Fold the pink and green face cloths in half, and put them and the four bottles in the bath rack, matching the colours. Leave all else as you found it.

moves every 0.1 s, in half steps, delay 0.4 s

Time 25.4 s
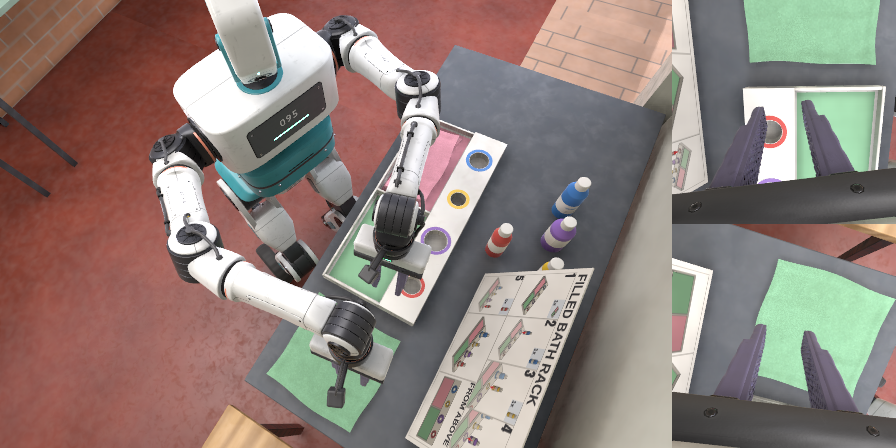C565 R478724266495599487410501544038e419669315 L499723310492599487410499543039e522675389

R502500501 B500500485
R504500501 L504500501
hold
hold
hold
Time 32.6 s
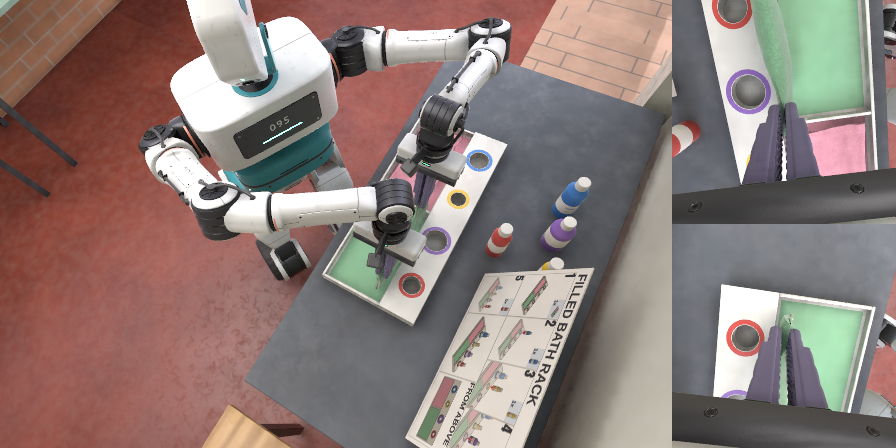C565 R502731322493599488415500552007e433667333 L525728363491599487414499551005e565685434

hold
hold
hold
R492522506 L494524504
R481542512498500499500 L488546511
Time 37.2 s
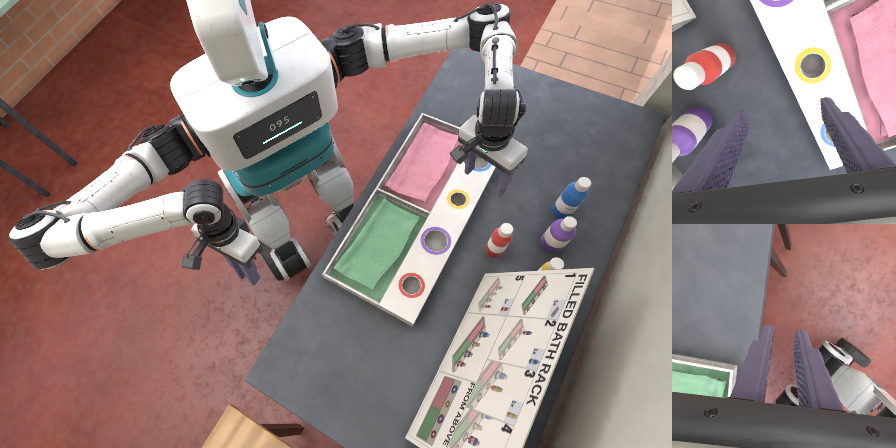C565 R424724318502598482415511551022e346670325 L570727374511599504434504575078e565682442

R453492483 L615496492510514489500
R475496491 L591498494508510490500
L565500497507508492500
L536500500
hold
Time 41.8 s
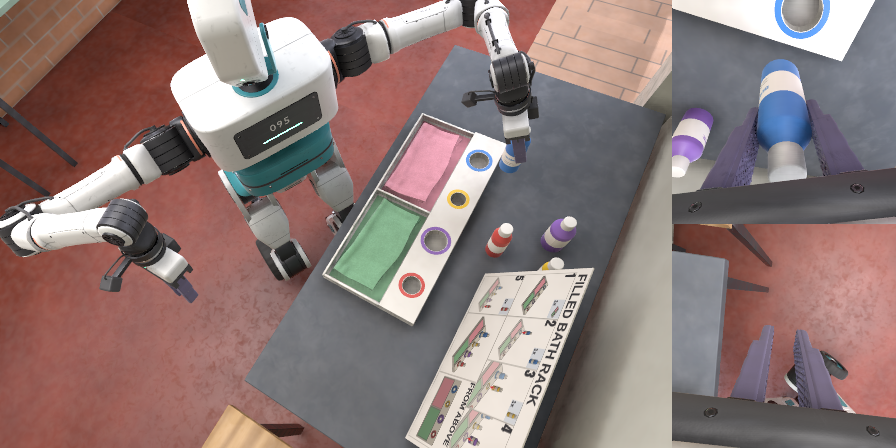C565 R399719310501598482415510551022e330681335 L582731400531595495516500599047e561692477

hold
hold
hold
L498500499
L499504497
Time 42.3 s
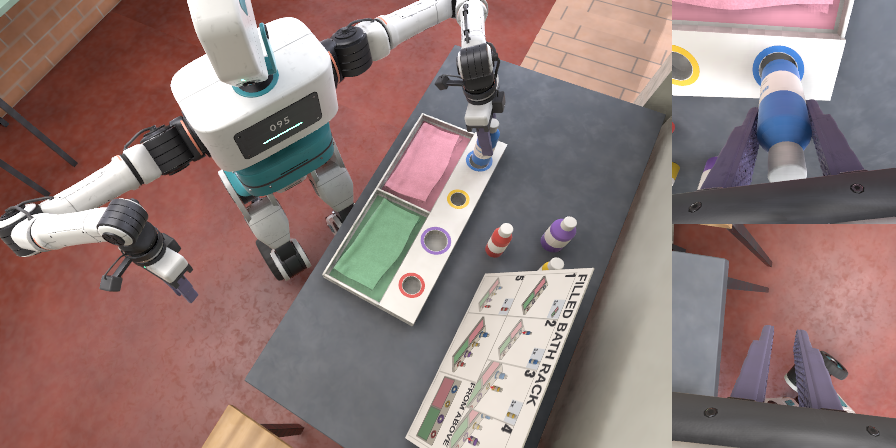C565 R399719310501598482415510551022e330681335 L572739406528595491531499595047e558695485

L497508497
L496508499
L498508499
L500508500
L499508502
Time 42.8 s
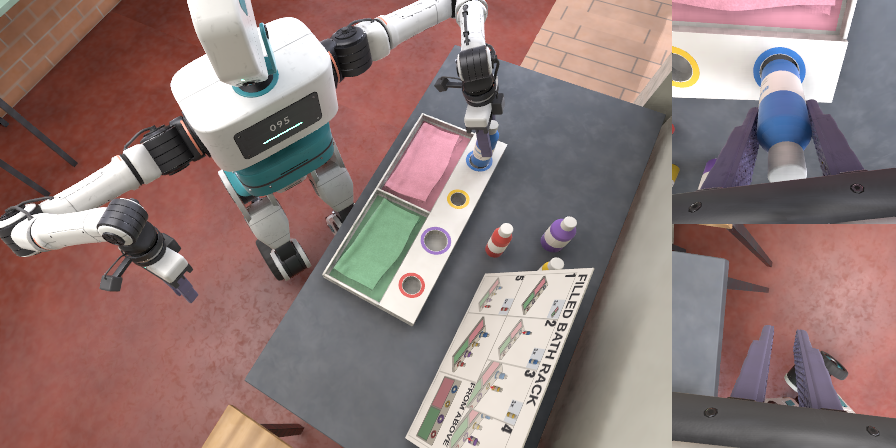C565 R399719310501598482415510551022e330681335 L572741405528595491531499595047e558695485

L499508502
L500508500
L500510500
L498510499
L498510499
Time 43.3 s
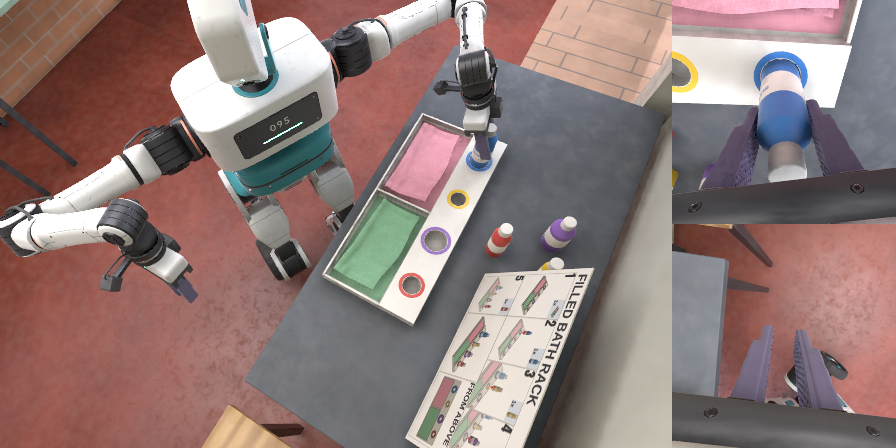C565 R399719310501598482415510551022e330681335 L572743406528596491531499595047e557696485

L500510500
L500510500
L498506499
hold
hold
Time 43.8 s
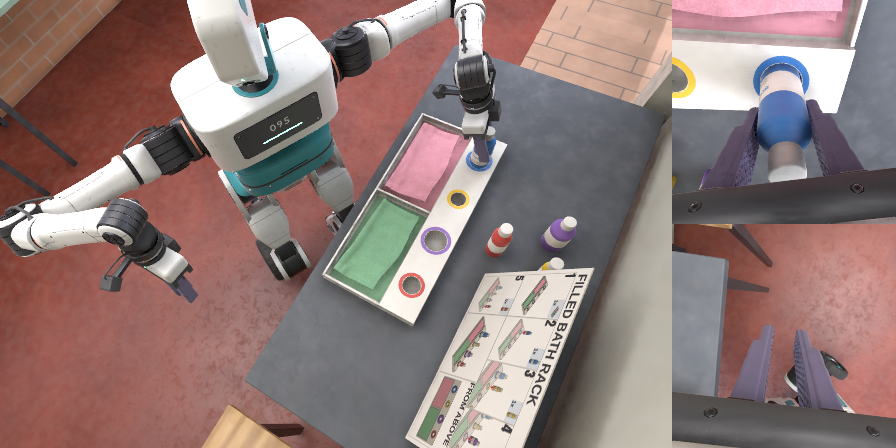C565 R399719310501598482415510551022e330681335 L572746406528595491531499595047e557696486

L500498500500500500500
hold
hold
hold
L500500500500500500523
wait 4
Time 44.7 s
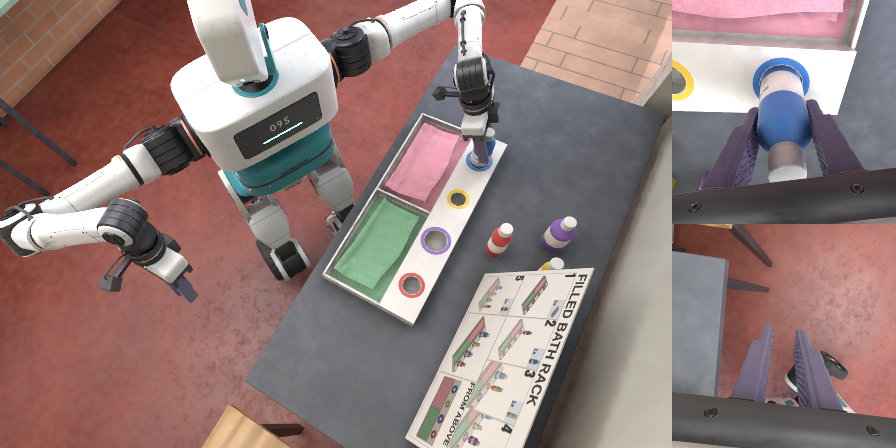C565 R399719310501598482415510551022e330681335 L572747406529595492531499595047e557696486

hold
L497470501
L496436501
L493410502
L496400501499498502500
L502410482497486508500
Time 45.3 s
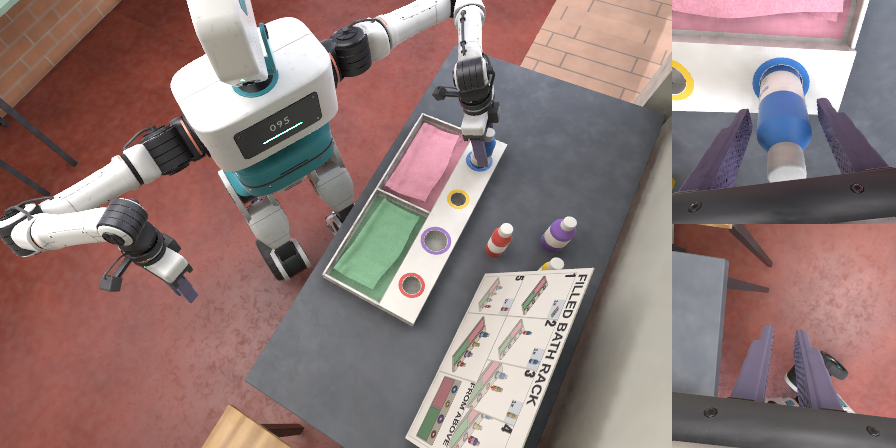C565 R399719310501598482415510551022e330681335 L572746406529595492531499595070e557696485

L510432455495472513496
L518462430493462519500
L523484417491454520500e518468424
L527496412488450521506
L528498410486450521500
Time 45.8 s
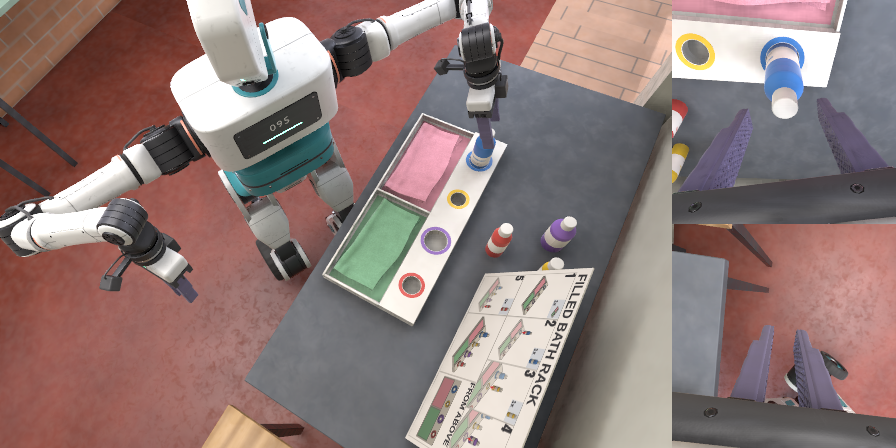C565 R399719310501598482415510551022e330681335 L572720401524597492521503598070e562690474

L528506408488450521500
L529512406488450521500
L531518405486450521500
L535520406486450521500e495498435
L535522406486450521500e492496433
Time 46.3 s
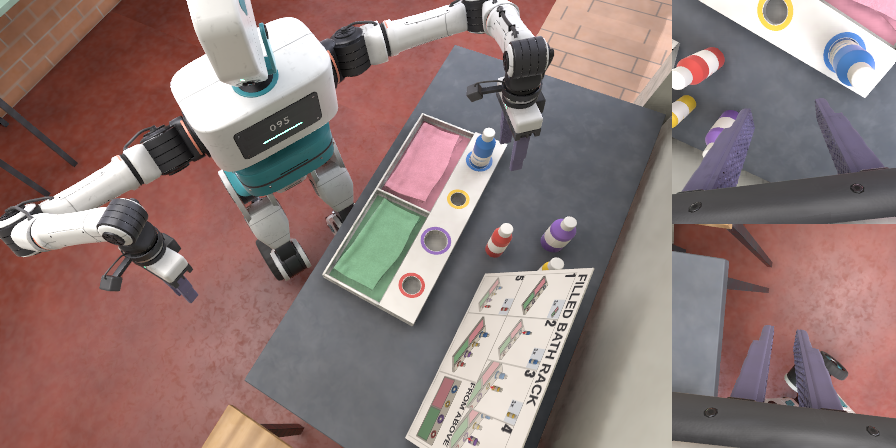C565 R399719310501598482415510551022e330681335 L578718380508599491478511597066e566683452

L535524406486450521500
L533528406486450521500
L531534405487450519500
L531534411489452519500
L531530420490458518500
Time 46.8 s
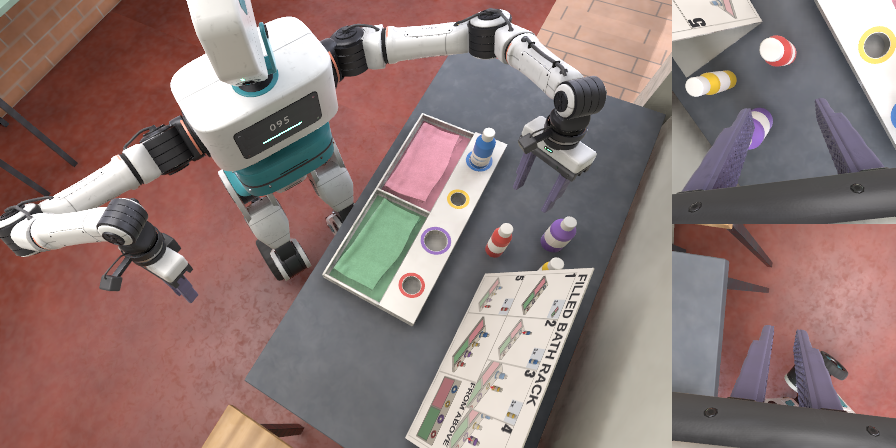C565 R399719310501598482415510551022e330681335 L586723354493598480434510574066e564683431

L524524438492468512500
L519516458494478506500
L514508479
L507502492498496499500
hold
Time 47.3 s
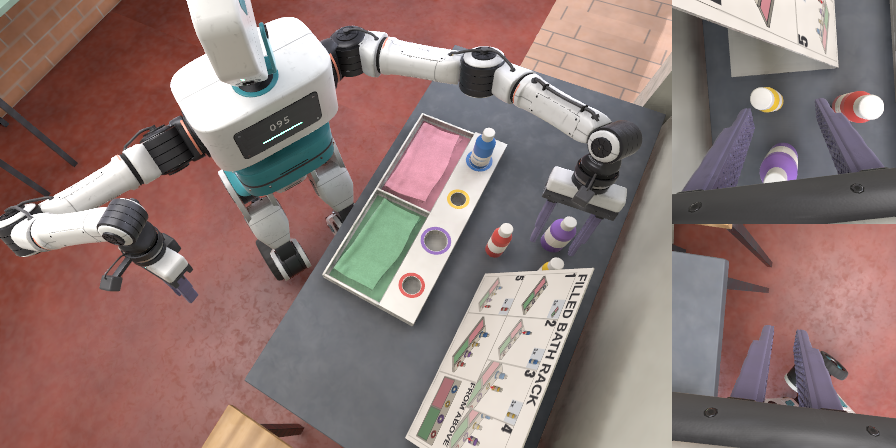C565 R399719310501598482415510551022e330681335 L593731331485593467408499540066e554685408

hold
L500500500
hold
L500518500
L501550496
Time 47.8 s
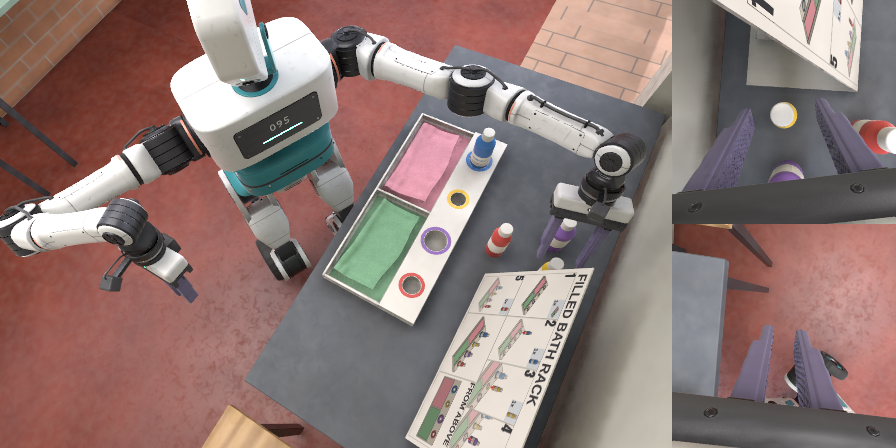C565 R399719310501598482415510551022e330681335 L595733327485592463405498533066e551684402

L502578494
L501592492
L499584491
L499564491
L500538494
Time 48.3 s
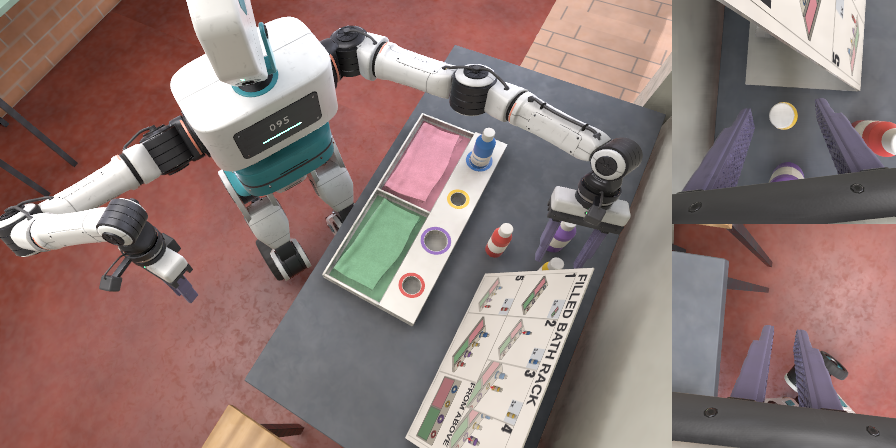C565 R399719310501598482415510551022e330681335 L595740326486592463405498533066e554690405

L499514497
L500502500
hold
hold
L500500500500500500460
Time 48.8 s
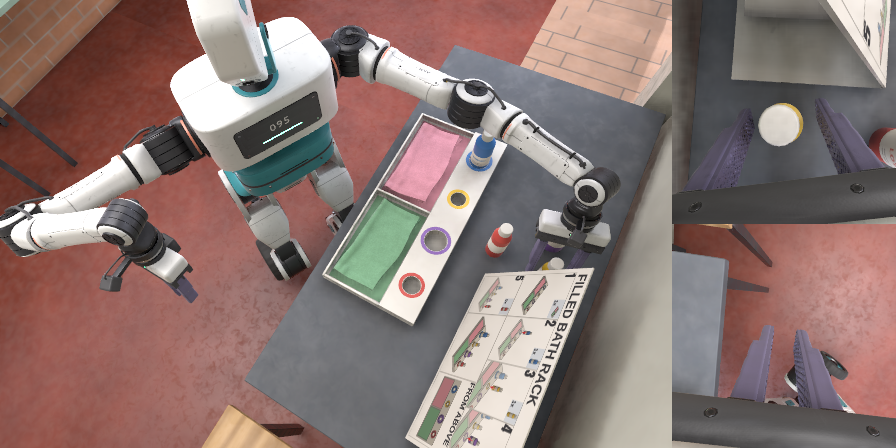C565 R399719310501598482415510551022e330681335 L595757324486592463405498533066e553698404

L500500500500500500460
L500500500500500500460
hold
L500500500500500500466
hold
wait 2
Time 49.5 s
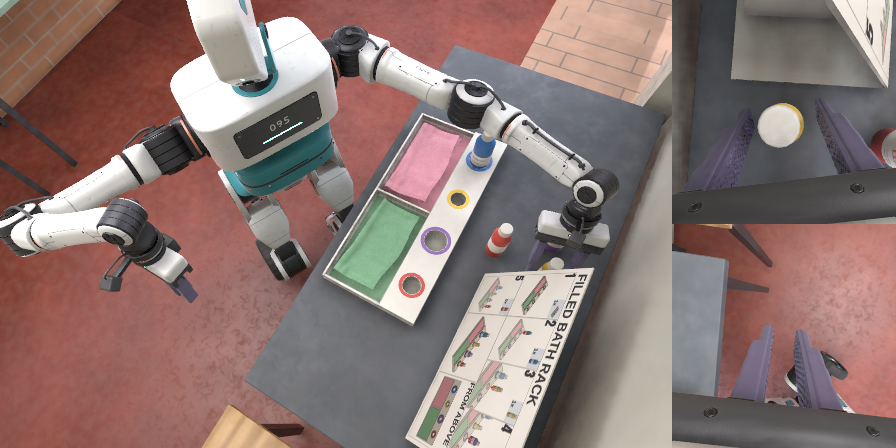C565 R399719310501598482415510551022e330681335 L595757324486592463405498533048e553698404

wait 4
L500468500
L499436504
L494420517500498500500e521462541
L491422533500494500500e539464571
L485428548500492500500
L476436562499490502500
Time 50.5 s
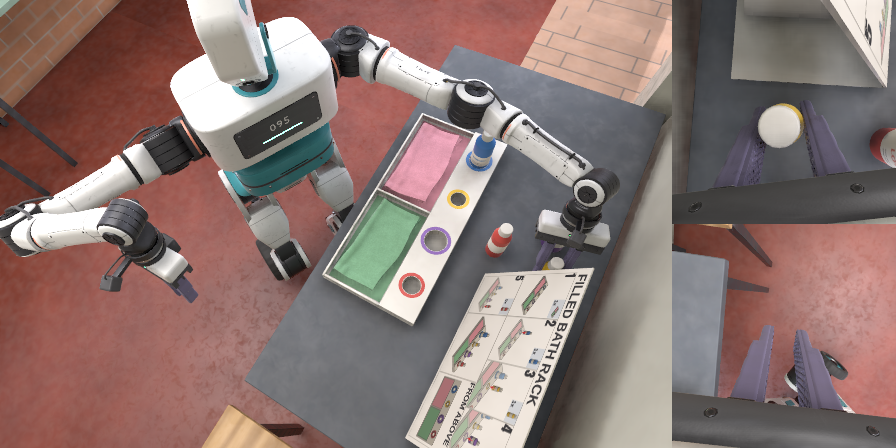C565 R399719310501598482415510551022e330681335 L595753324486592463405498533035e554695405

L468444573501488503500
L462446582501486503500
L454450588499484502500
L442466592499484502500
L433484589501482503500e500502602
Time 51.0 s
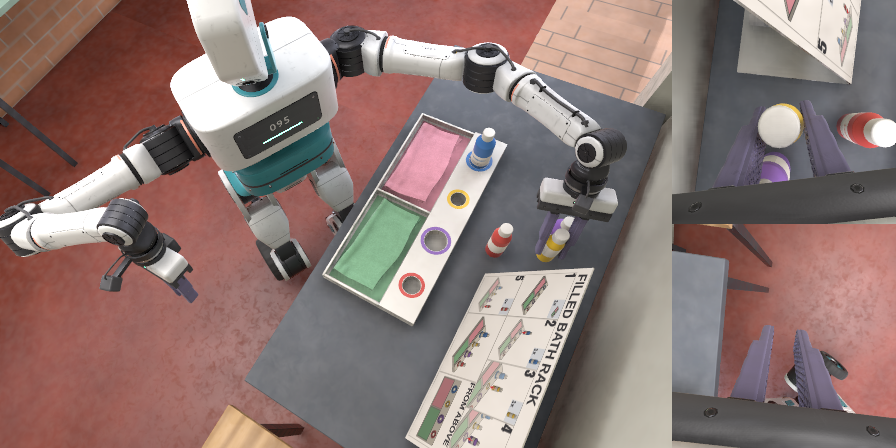C565 R399719310501598482415510551022e330681335 L590733337490592462403499525035e564688429

L423510579503482503500e493504591
L415532572501484503500
L410546562501484503500
L412554552501484503500
L429562539501488503500
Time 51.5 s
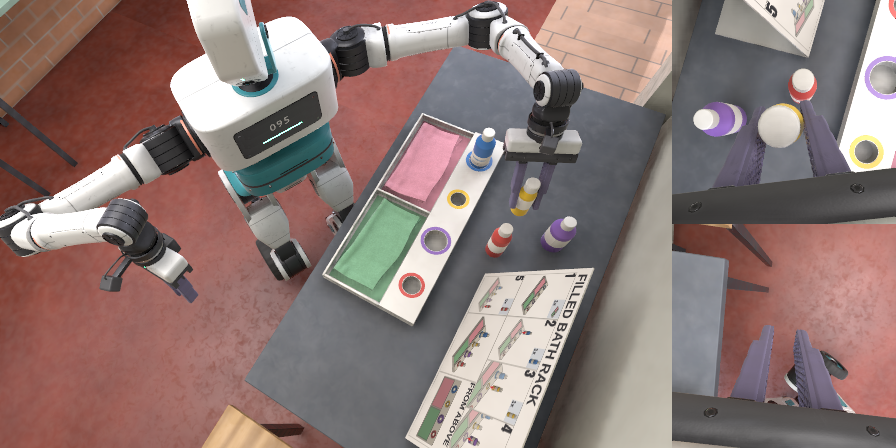C565 R399719310501598482415510551022e330682335 L575724360497592460400500508035e566689458

L450564527501492503500
L476556515
L494542506
L501522503
hold
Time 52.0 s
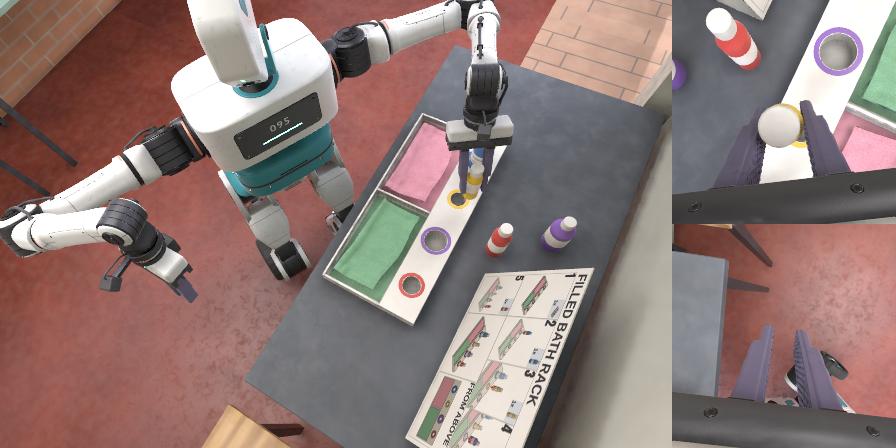C565 R399719310501598482415510551022e330682335 L554739375502592460400499494035e563694473

hold
hold
L501500498
L503502499
L504506499
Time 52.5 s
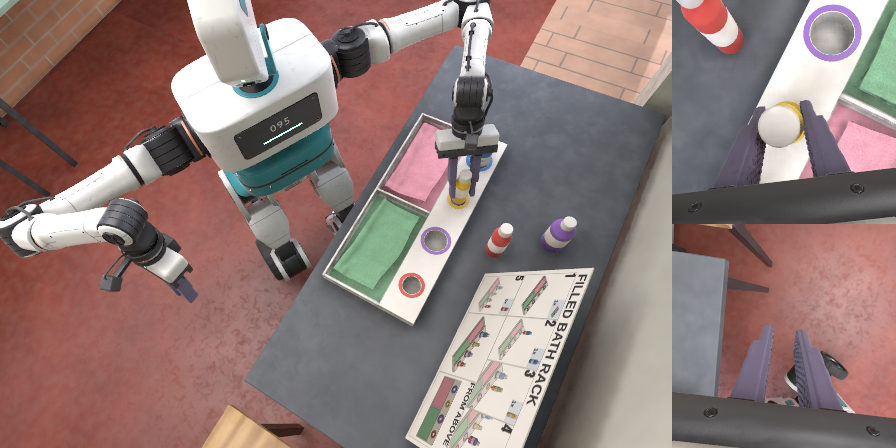C565 R399719310501598482415510551022e330682335 L552746376501592461400499494035e562695475

L502508501
L500510500
L499512502
L499512502
L500510500
L500510500
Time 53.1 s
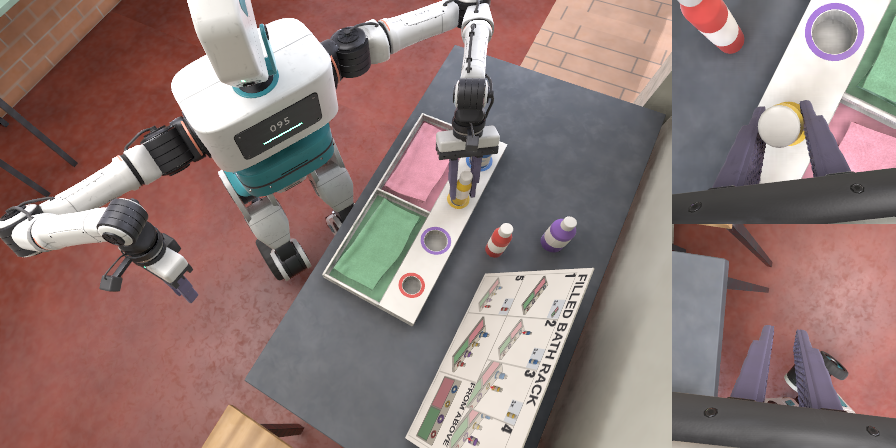C565 R399719310501598482415510551022e330682335 L552748376501592461400499494035e562695475

L502510501
L502510501
L502510501
L500510500
L501510498
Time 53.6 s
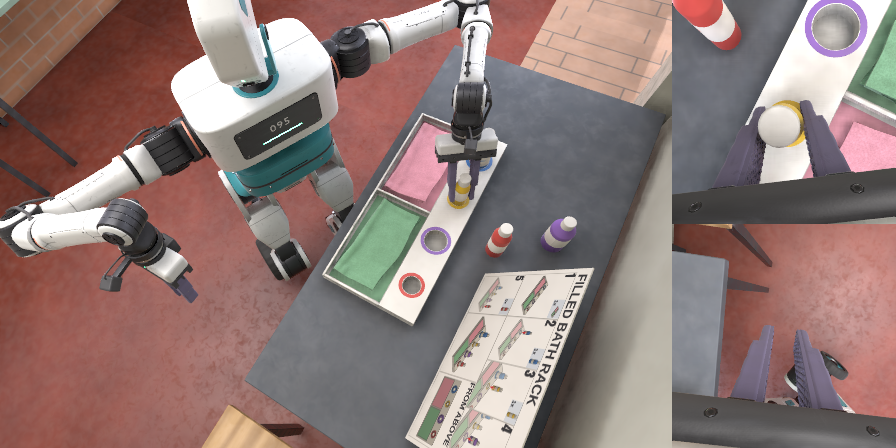C565 R399719310501598482415510551022e330682335 L552752376501592461400499494035e562696476

L500508500
hold
hold
hold
L500500500500500500523
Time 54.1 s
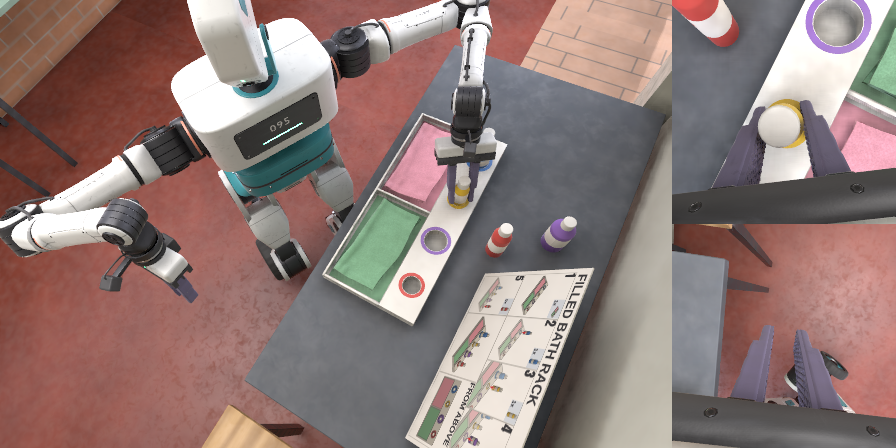C565 R399719310501598482415510551022e330682335 L552754376501592461400499494035e562696476

hold
hold
hold
hold
hold
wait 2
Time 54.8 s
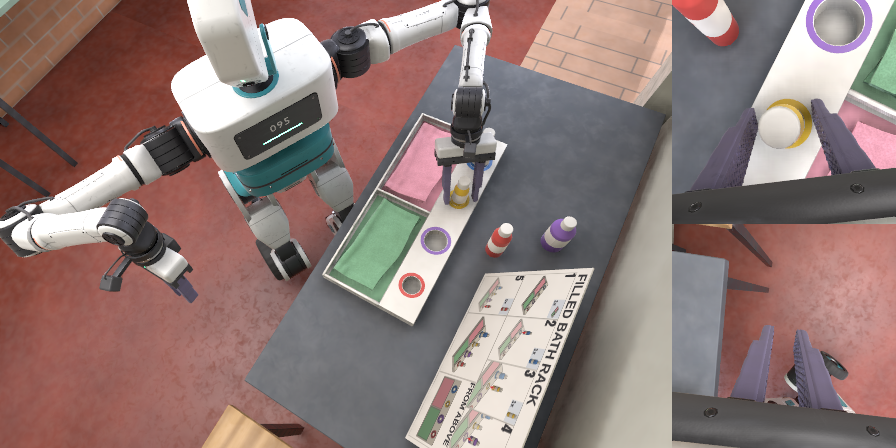C565 R399719310501598482415510551022e330682335 L552754376501592461400499494058e562696476

L501470503
L502438507
L499414510
L501406509500498500500
L523414495502494501500
L548432477504486501526e513476456
L574468458504480501500e515478446
L595498449504474501500e514486443
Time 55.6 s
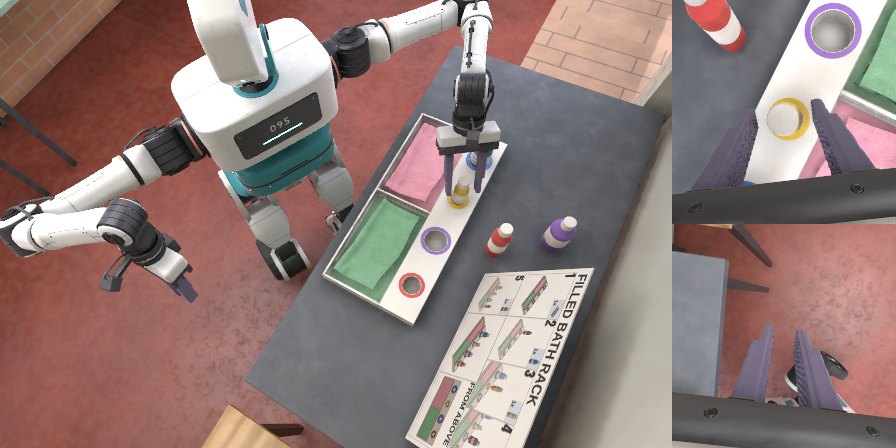C565 R399719310501598482415510551022e330682335 L552739378501592461400499493058e562694476

L602510445506472502500
L603510443504472499500
L601512442504472499500
L603512443504472499500
L600512446504472499500
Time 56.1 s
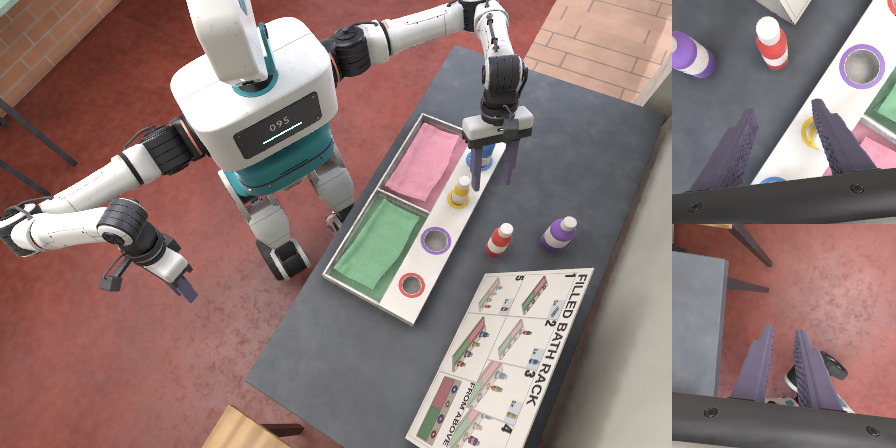C565 R399719310501598482415510551022e330681335 L571728369506593465403497476081e566689461

L589510453503476499500e493484419
L567506466501482496500
L546504478501488496500
L523504489501494498500
hold
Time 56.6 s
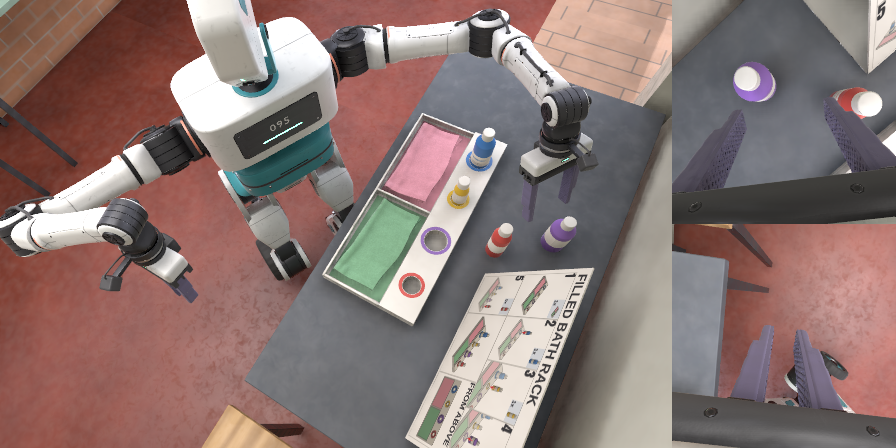C565 R399719310501598482415510551022e330681335 L597731353512595472412497452084e565687437

hold
hold
L507534498
L511568493
L511588493
